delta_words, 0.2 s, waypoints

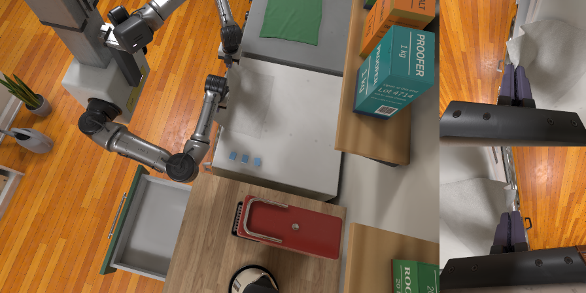R -15 1069 558, 0 100 1, -97 0 24, 2. L 41 1069 782, 0 100 0, 97 0 -24, 2. Base. Camera 2036, 0 94 33, 100 0 0

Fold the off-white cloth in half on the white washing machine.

R right 9 up 2 near 2 tipaway 0 close 2 L right 9 up 2 near 2 tipaway 0 close 2 B500500500
